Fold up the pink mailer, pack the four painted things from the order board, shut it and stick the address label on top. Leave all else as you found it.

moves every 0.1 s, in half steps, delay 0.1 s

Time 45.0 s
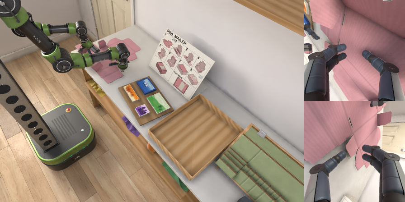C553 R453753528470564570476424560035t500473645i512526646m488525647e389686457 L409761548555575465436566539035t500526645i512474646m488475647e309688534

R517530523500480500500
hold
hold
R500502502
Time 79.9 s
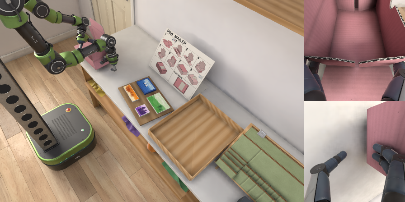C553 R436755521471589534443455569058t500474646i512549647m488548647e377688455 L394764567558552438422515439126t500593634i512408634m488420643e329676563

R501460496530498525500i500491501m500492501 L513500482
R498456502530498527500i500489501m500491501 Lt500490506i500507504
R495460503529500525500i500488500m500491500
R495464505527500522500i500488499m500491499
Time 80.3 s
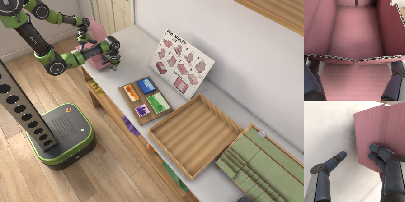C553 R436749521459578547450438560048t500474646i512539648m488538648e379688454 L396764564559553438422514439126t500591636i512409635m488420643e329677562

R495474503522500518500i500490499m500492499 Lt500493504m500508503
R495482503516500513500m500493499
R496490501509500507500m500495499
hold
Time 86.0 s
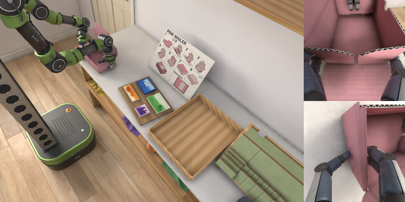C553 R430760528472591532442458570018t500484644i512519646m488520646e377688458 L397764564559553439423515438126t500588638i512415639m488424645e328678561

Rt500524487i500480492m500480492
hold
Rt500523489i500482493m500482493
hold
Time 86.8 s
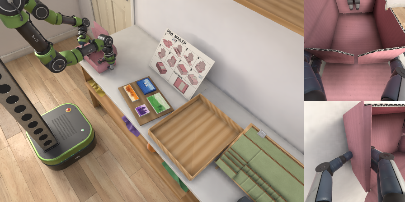C553 R430760527473591531442458570008t500489642i512514645m488514644e377688458 L397764564559553439423515438126t500588638i512415639m488424645e328678561

hold
R496500501500500500500
R496504501498500498500
R496506501495500495500
R495508503489500492500
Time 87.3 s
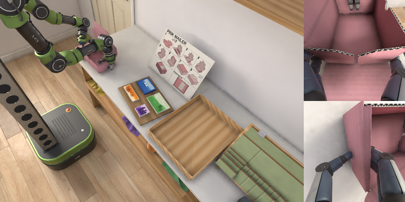C553 R430761527473591531441459570008t500489642i512514645m488514644e377688458 L397764564559553439423515438126t500588638i512415639m488424645e328677561

R493508503482500485500
R493508505475500480500
R493510505471500475500
R493512505470500475500
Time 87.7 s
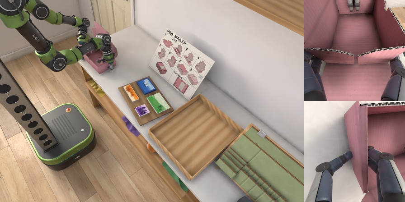C553 R430762527480595523439470573006t500489642i512512643m488512644e377687460 L396764564559553439423514438126t500588638i512415639m488424645e329677562

R493512503471500477500
R493512503477500480500i500489496m500489496
R493512503
hold
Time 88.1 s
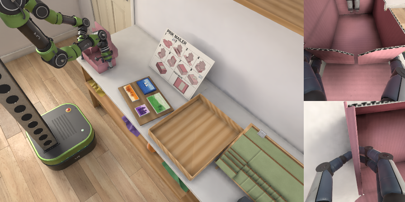C553 R430763528493600507436490577003t500489642i512510642m488510642e378686465 L396764564559553439423513437126t500588638i512415639m488424645e329677562

Li500502501
hold
hold
R494512501493500495500
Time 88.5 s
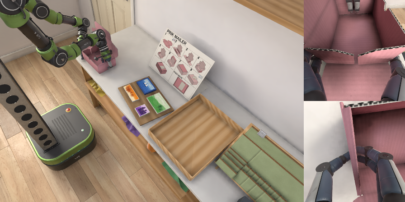C553 R430763528496600504436494577003t500489642i512509642m488510642e378686466 L396764564559553439423513437126t500588638i512415639m488424645e329677562

R494516501487500490500
R494518501482498487500t500521489m500489496
R491520503482498485500
R491520503482500485500
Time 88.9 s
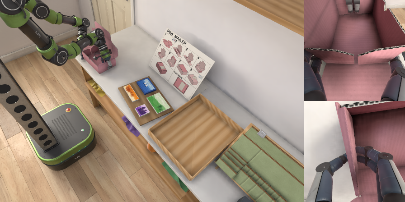C553 R430763528502600498436503577003t500489642i512509642m488510642e378686468 L396764564559553439423513437126t500588638i512415639m488424645e329677562

R492522501482500485500
R494520501485500490500
R494520499489500494500
R494520499494500497500
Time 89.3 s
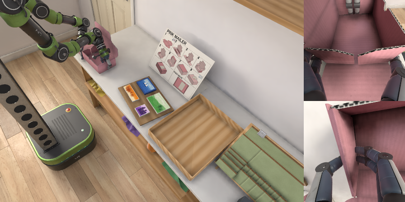C553 R430763528509599489437514576003t500488642i512508641m488509641e378684472 L396764564559553439423513437126t500588638i512415639m488424645e329677562

hold
hold
hold
R499516496510500512500
R501512492521500520500
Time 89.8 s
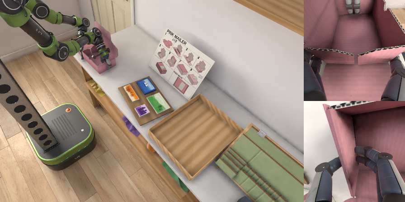C553 R430764528511598487437517576003t500488643i512507641m488508641e378684474 L396764564559553439423513437126t500588638i512415639m488424645e329677562

R502510490530500527500
R504506490534498530500
R501506492535498532500
R501506494537500532500
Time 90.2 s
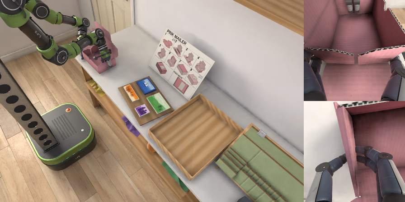C553 R430763528499600501436499577003t500489642i512509642m488510642e378686467 L396764564559553439423513437126t500588638i512415639m488424645e329677562

R501504494537500532500t500520489i500488495m500488495
R501504494537500532500
R499504496534500528500
R498504498527500522500t500518491i500486493m500485493
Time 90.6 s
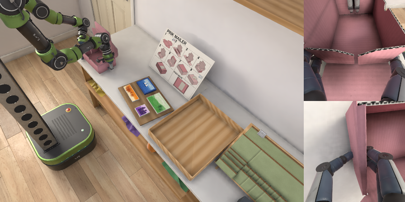C553 R430763527481596521439472574003t500491641i512511643m488511644e378687461 L396764564559553439423513438126t500588638i512415639m488424645e329677562

R496504499511500508500
R496502501495500495500t500517492i500484492
R495502503489500490500
hold
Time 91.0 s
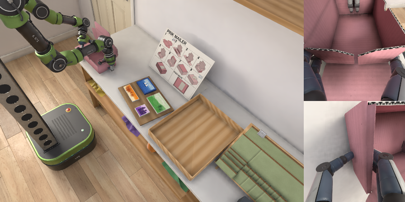C553 R430763527475592529441461571003t500491641i512512644m488512644e378688459 L396764564559553439423514438126t500588638i512415639m488424645e329677562

hold
Rt500516493m500484492
hold
hold
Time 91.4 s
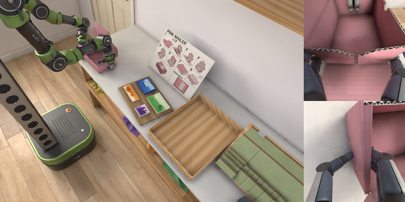C553 R430763527478594526440466572003t500491641i512511644m488512644e378687459 L396764564559553439423514438126t500588638i512415639m488424645e329677562

L503496496t500496502i500501501m500505502
L500492498t500499500i500500501m500500501
L496490501t500501499i500498499m500498499
L488490510t500503498i500497498m500498498
L476492525t500504497i500496497m500497497
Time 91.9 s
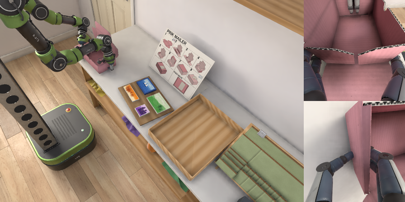C553 R430763528477594526440466572003t500491641i512511644m488512644e378687459 L396763564559553439423514438126t500589636i512413638m488422644e328678561

L461492542t500508494i500490494m500487491
Rt500515493i500483491m500483491 L444492558503500496500i500490495m500483490
L431488566507500493500i500494497m500485491
L421482563515500484500i500499500
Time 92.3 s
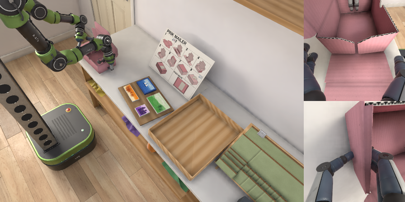C553 R430763528477594526440466572003t500491641i512512644m488512644e378687459 L390762572560553439423516438126t500596631i512403632m488409636e325678562

L422478548520500479500i500501500
L443482530515500480500i500501500
Rt500514494
hold
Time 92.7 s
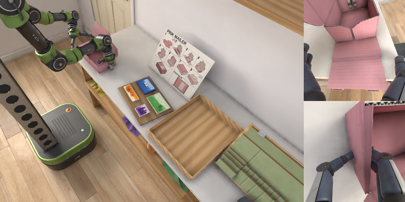C553 R430763528478594526440466572003t500491641i512512644m488512644e378687460 L378759580565551444425529440126t500596631i512404633m488404633e314683558

L498498500
hold
hold
L491490491513504492500t500495504i500505503m500505503
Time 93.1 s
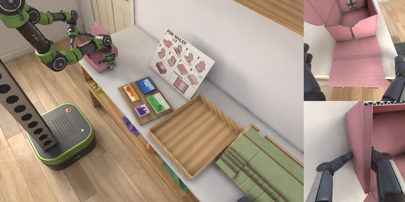C553 R430763528477594526440466572003t500491641i512512644m488512644e378687460 L378759580566551444426530440126t500596631i512404632m488404633e313684557

L482480483527510482500
L478472474534514479500i500505503
Rt500514495i500482491m500482491 L478468472534518479500t500495503i500504503m500504502
L480468473533520481500t500493505i500504503m500503502
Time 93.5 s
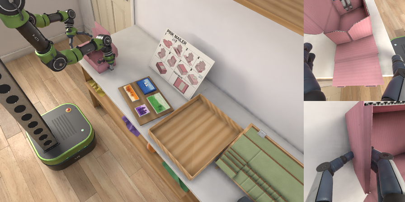C553 R430763528478594526440466572003t500491641i512512644m488512644e378687460 L375756578567553448426544450126t500592635i512408635m488408635e308687549

L482468473531520483500i500506504m500506504
L484468471533520483500t500495503i500506504
L489468468533520481500t500494504i500506504m500505504
L494466463533522481500t500495503i500505503m500504503
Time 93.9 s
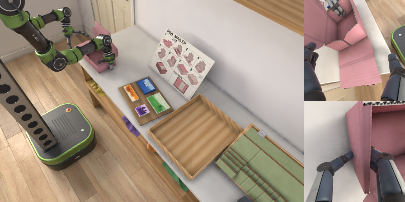C553 R430763528477594526440466572003t500491642i512512644m488512644e378687460 L373751574567556450426560468126t500585640i512414639m488414639e301689538

L500464460535522483500t500496503i500505503m500505503
L509462457535524485500t500495503i500505503m500506504
L517462454535524485500t500495503m500505503
L524460449534524487500t500494503i500504503m500505503
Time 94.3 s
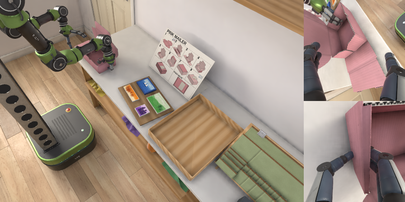C553 R430763528478594526440466572003t500491642i512512644m488512644e378687460 L373745567566559453430571491126t500579643i512420643m488419643e295690529

Rt500513495i500482490m500481490 L531458446534524489500t500494501i500504502m500506503
L538458441534526491500t500494501i500505503
L544464436533528493500t500495500i500506502m500505502
L553472433533530495500t500495500m500504501
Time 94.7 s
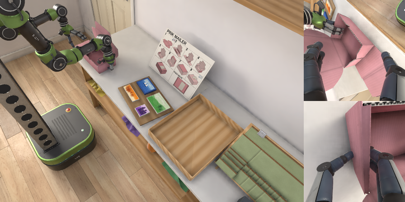C553 R430763528478594526440466572003t500491642i512511644m488512644e378687460 L379738559562565456434574516126t500572646i512425646m488425646e289689524

L559480430531530497500t500496500i500504501m500505501
L568486430529532498500t500495500i500505500m500506500
L574492427528534500500t500495500m500505500
L579498425526534502500t500496500i500504500m500504500
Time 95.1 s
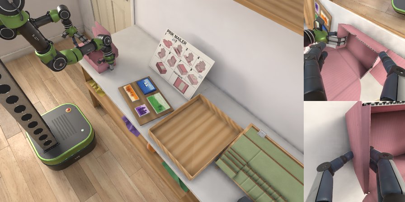C553 R430763528478594526440466572003t500491642i512511644m488512644e378687460 L389735548555572458440569540117t500566646i512431647m488432647e289689526

L580498426524534502500t500497501i500504500m500504500
L578500429520532499500t500490504i500504500m500504500
Rt500522488i500489495m500489495 L570500438515528496500t500499502i500504500m500504500
L554500454505520493500t500501500i500504500m500504500
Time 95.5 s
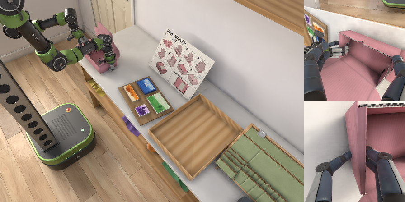C553 R432763527479594525440467573004t500487643i512508642m488508643e378687460 L399735538543582463444557561126t500594633i512436647m488437647e298690530

Lt500500501i500504500m500504500
L525502482492510487500t500499501i500504500m500504500
R483506505 Lt500498502i500504500m500504500
Li500504500m500504500
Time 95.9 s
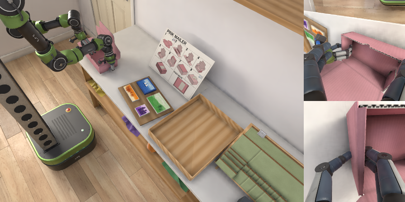C553 R432763527479594526440467573004t500487643i512509643m488508643e378687460 L403735534541584465446553565126t500608622i512441647m488441647e304689530

Li500504500m500504500
Li500504500m500504500
Lt500493507i500504500m500504500
Li500504500m500504500
Li500504500m500505500
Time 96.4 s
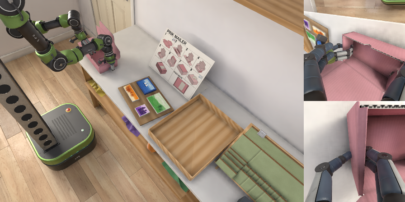C553 R432763527479594526440467573004t500487643i512509643m488508643e378687460 L403735534541584464448554566126t500610620i512446647m488447647e304689530

L504502499i500504500m500505500
L490498511i500504500m500505500
L480494521i500504500m500505500
L474492524i500504500m500505500
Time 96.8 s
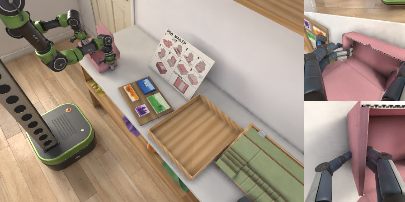C553 R432763527478594526440466572003t500488642i512510643m488508643e378687460 L402735535542583463448555566126t500609621i512451647m488452647e303689530

L477492521i500504500m500505500
Rt500520490i500486494m500488494 Li500504500m500505500
L491496507i500505500m500505500
Ri500481492m500483492 Li500505500m500505500
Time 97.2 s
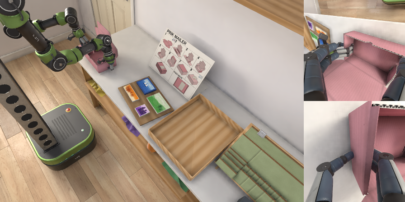C553 R430763528478594526440466572003t500491641i512513644m488512644e378687460 L399733538543581461451558565126t500604626i512455647m488458647e299690530

Li500505500m500505500
Li500505500m500505500
Li500505500m500505500
Li500505500m500505500
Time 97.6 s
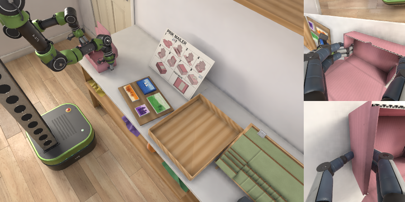C553 R430763528477594526440466572003t500491641i512513644m488511644e378687460 L399733538544581460452559565124t500603627i512461647m488463647e298690530

L498500500i500505500m500505500
Li500505500m500505500
Li500505500m500505500
L498500500i500505500m500505500
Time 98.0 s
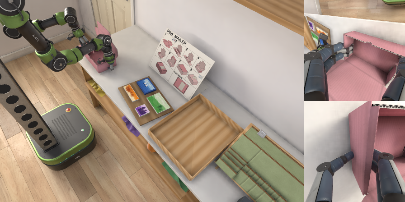C553 R430763528477594526440466572003t500491641i512513644m488511644e378687460 L399733538544580460452559565119t500603627i512466647m488469647e298690530

Li500505500m500505500
Li500506500m500505500
Rt500518492i500481491 Li500506500m500505500
Li500506500m500505500
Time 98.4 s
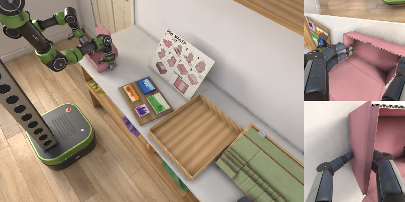C553 R430763528477594526440466572003t500491641i512513644m488511644e378687460 L399733538544580460452559565113t500603627i512472647m488474647e298690530

Li500506500m500505500
Li500506500m500505500
Li500506500m500505500
Li500506500m500505500
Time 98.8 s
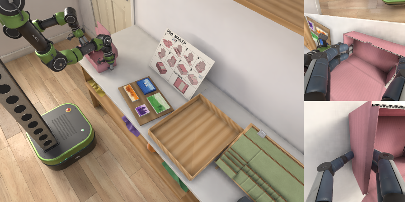C553 R430763528478594526440466572003t500491642i512513644m488512644e378687460 L399733538544581460452559565107t500603627i512479647m488480647e298690530

Li500506500m500505500
Li500506500m500505500
Rt500517491i500480490m500482491 Li500506500m500506500
Li500506500m500506500
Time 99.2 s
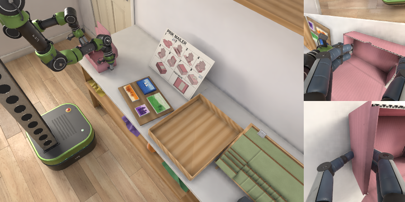C553 R430763528478594526440466572003t500491642i512513644m488512644e378687460 L399733538544580460452559565100t500603627i512486647m488486647e298690530

Li500506500m500506500
Li500506499m500506499
Li500506499m500506499
Lt500496503i500504498m500503498
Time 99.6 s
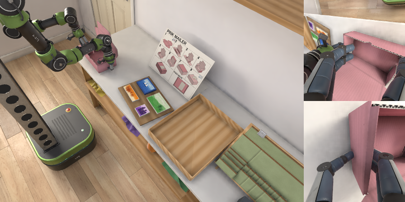C553 R430763528478594526440466572003t500491642i512513644m488511644e378687460 L399733538544580460452559565094t500603627i512492647m488492647e298690530

Lt500499501i500501500m500501500
Lt500495504i500501501m500501501
Lt500495503i500501501m500501501
Lt500496502
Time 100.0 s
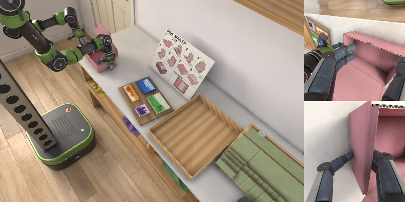C553 R430763528478594526440466572003t500491642i512513644m488511644e378687460 L399733538544580460452559565088t500600629i512495647m488495647e298690530

Lt500496502
Lt500495503
Rt500516492 Lt500495504
Lt500494504
Lt500495504
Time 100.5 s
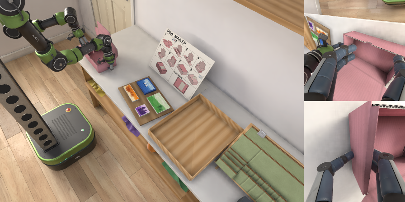C553 R430763528478594526440466572003t500491642i512513644m488511644e378687460 L399733538544580460452559565080t500593634i512496647m488496647e298690530

Lt500495504
Lt500496503
Lt500495503
Lt500494504
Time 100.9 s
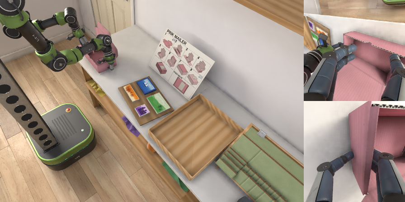C553 R430763528478594526440466572003t500491642i512513644m488511644e378687460 L399733538544580460452559565074t500587638i512496647m488496647e298690530

Rt500516493i500479489
Lt500496503
Lt500495503
Lt500494503
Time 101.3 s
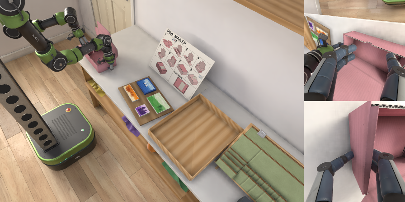C553 R430763528478594526440466572003t500491642i512513644m488511644e378687460 L399733538544580460452559565068t500581642i512496647m488496647e298690530

Lt500494503
Lt500495502
Lt500496501
Lt500495500
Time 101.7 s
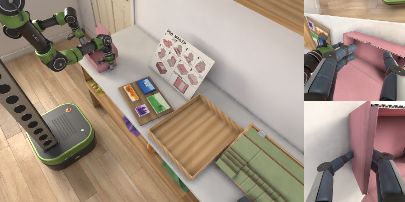C553 R430763528478594526440466572003t500491642i512513644m488511644e378687460 L399733538544580460452559565062t500575645i512496647m488496647e298690530

Lt500495500
Lt500496500
Lt500495500
Lt500496500
Lt500496500
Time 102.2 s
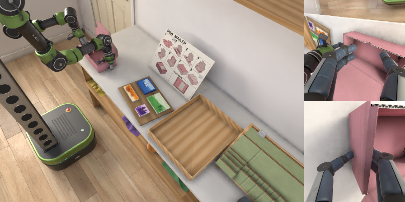C553 R430763528478594526440466572003t500491642i512512644m488511644e378687460 L399733538544580460452559565053t500566646i512496647m488496647e298690530

Lt500492500i500496500m500496500
Lt500478502
Lt500469501m500497500
Lt500473501
Lt500477500
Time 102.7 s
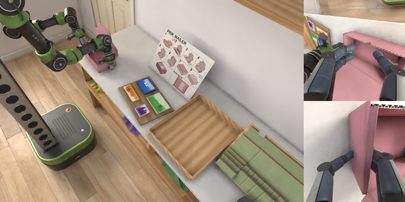C553 R430763528478594526440466572003t500491642i512512644m488511644e378687460 L399733538544580460452559565037t500547648i512493647m488492646e298690530

Lt500480499
Lt500481499
Lt500483498
hold
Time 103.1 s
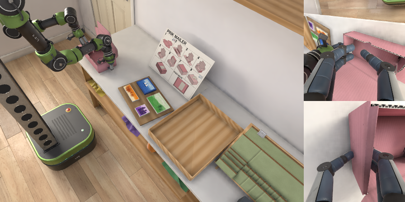C553 R430763528478594526440466572003t500491642i512512644m488511644e378687460 L399733538544580460452559565010t500520647i512492647m488492646e298690530

hold
hold
hold
L526514476498504502500t500497499i500502499m500502499
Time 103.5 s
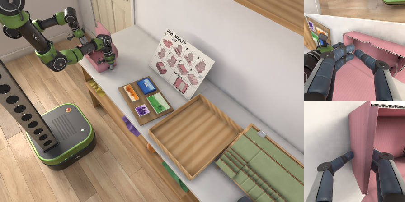C553 R430763528478594526440466572003t500491642i512512644m488511644e378687460 L399733538544580460452559565000t500509645i512492647m488492646e298690530

L554528454494508501500t500489494i500509496m500508496
L575540437491510503500t500480488i500516492m500516492
L577542435491510503500t500476484i500520489m500520489
Rt500515493i500478488m500481490 L566542443491508505500t500479487m500518491
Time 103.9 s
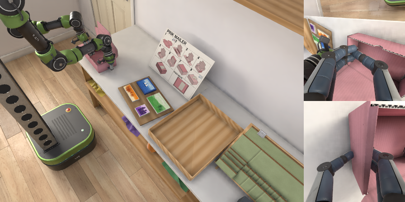C553 R430763528478594526440466572003t500491642i512512644m488511644e378687460 L407738531541580456454560565000t500502642i512497644m488497644e305689531

L547542457491506507500t500481488i500516491m500516491
L531536470493502507500m500515492
L519530481495500505500
L510518489497500504500
